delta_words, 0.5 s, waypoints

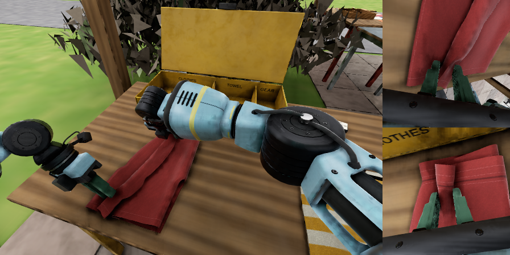R -68 424 434, 12 90 42, 97 0 -26, 23. L -220 420 213, 51 85 -14, 82 -53 -22, 22. Base. Head 0 42. Camera 455, 0 67 74, 100 0 0

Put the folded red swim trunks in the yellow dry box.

R left 10 away 2 tipaway 0 open 17 L left 11 up 4 away 3 tipaway 0 open 18 B500500500
